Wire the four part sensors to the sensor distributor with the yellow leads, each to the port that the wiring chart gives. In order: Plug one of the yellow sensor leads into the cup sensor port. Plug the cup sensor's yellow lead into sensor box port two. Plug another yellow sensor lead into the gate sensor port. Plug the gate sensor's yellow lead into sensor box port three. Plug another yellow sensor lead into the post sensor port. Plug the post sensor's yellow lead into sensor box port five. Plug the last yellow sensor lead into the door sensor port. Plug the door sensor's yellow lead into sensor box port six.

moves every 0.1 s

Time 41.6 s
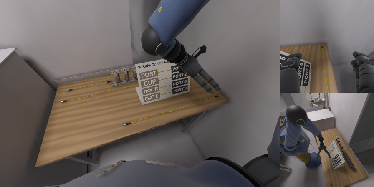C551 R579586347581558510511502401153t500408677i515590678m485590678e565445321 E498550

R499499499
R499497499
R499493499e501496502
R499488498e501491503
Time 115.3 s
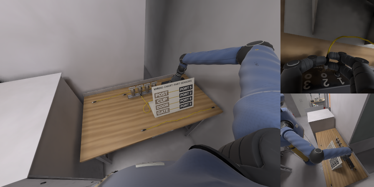C549 R581699439477596486412473462004t500486658i515511660m485512660e633560358 E485548

R499497504500501499500t500507496i500494497m500493497
R498498504t500505497i500495498m500495498e489502507
R498498504t500503499i500497499m500496499e490502506
R498498504501500500500e492503506
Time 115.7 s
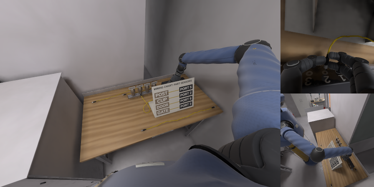C549 R581698441477596486411474463005t500485659i515512660m485513661e631559360 E485548

R498498504t500504498m500496498
R498497504
R497498503
R497496505
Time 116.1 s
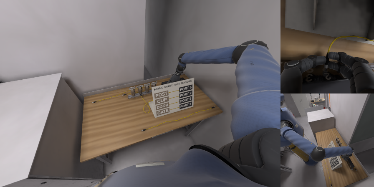C549 R580699443477596487411474462004t500485659i515511660m485513661e630561361 E485548

R497496506
R498497506t500505497i500497498m500494497
R497496507
R496496509t500505497i500496498
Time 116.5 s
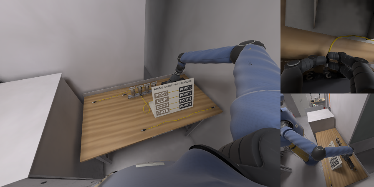C549 R580699445477596486411474462004t500486659i515511660m485514661e628561363 E485548

R496496511t500506496m500492496
R495496513i500495497
R499499500500500500500t500506496i500494496
Rt500506496i500493495m500490495
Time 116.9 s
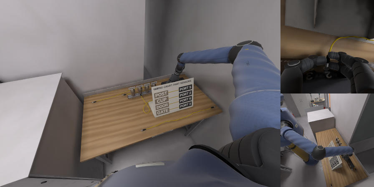C549 R580700445477596486411474462004t500487658i515511661m485514661e627562364 E485548

Rt500507496
Rt500508495i500498499m500489495
Ri500498499
hold
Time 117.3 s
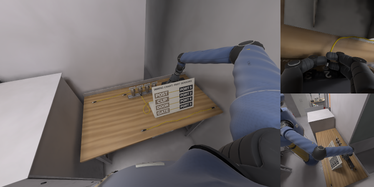C549 R580700444477596486411473462000t500487658i515505657m485514661e628562362 E485548

R500497499t500509495i500497499m500488495
R500497498
R501498497t500510494i500497499m500486494
R501498496
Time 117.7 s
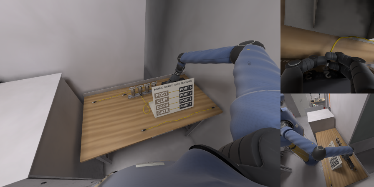C549 R580700444477596486411474462000t500488659i515503656m485515662e628561362 E485548

R501498496t500511493i500497499m500484493
hold
Rt500512492i500497499m500485493
Rt500513491i500497498
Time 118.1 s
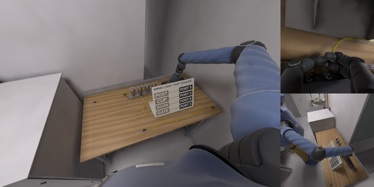C549 R580700443477596486411473462000t500488659i515502657m485513662e629561362 E485548

hold
Rt500514490i500496498m500484492
hold
R500497498
R501497497
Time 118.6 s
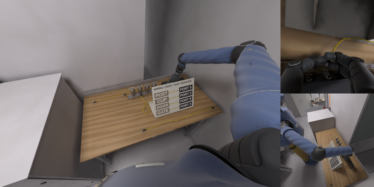C549 R580700443477596486411473462000t500488659i515501657m485513662e629561362 E485548

hold
hold
hold
hold
R498498500
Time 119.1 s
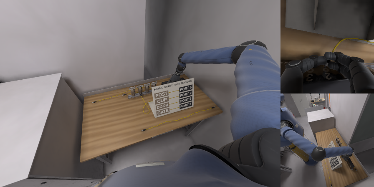C549 R581700443477596486411473462000t500488659i515501657m485513662e629561361 E485548

R498498501
R498498501
R499498501
R499498501
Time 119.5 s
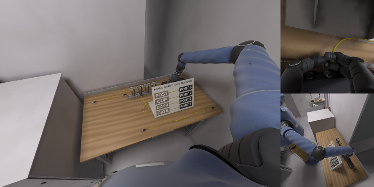C549 R580700444477596486411473462000t500488659i515501657m485513662e628561362 E485548

R499498501
R498498502
R500498498
hold
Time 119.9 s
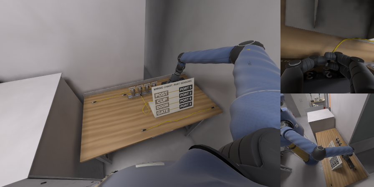C549 R580700444477596486411473462000t500489659i515501657m485513661e628562362 E485548

hold
R499498499
hold
hold
R500497495
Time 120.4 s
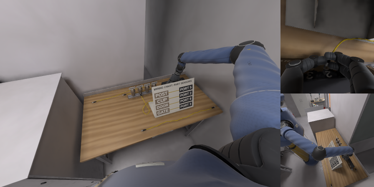C549 R580700444477596486411473462000t500489659i515501657m485513661e628561362 E485548

R501498493
R501498495
hold
hold
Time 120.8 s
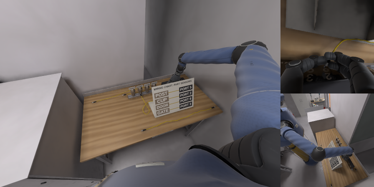C549 R581699443477596486411473462000t500489659i515501657m485513661e629561361 E485548

hold
hold
hold
hold
Rt500514489m500485493
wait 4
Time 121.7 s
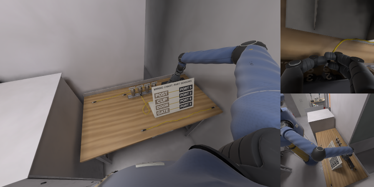C549 R581699443477596486411473462000t500489659i515501657m485513661e629561361 E485548

R498498500
R497498502
R497498503
R498498504
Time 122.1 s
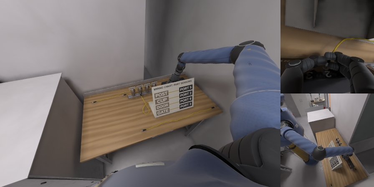C549 R580699444477596486411473462000t500489659i515501657m485513661e628562362 E485548

R498497504
R498496506
R498496507
R497496509
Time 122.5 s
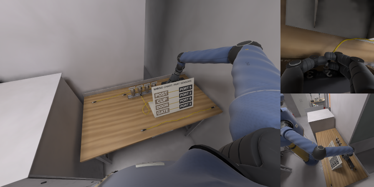C549 R580700446477596485411473463000t500489659i515501657m485513662e626562364 E485548

R496495511t500513490i500496497m500484491
R495494513
R499499499500500500500
hold
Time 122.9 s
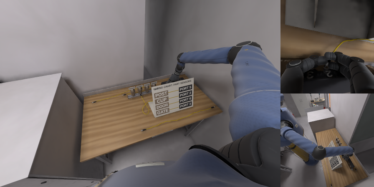C549 R580700446477596486411473463000t500489659i515501657m485513662e626563364 E485548

hold
R498497500
hold
hold
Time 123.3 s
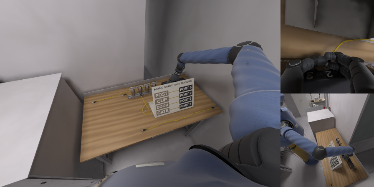C549 R580700445477596485411473463000t500489659i515501657m485513661e626563363 E485548

R498497499
R499497498
R499498497
R499498496
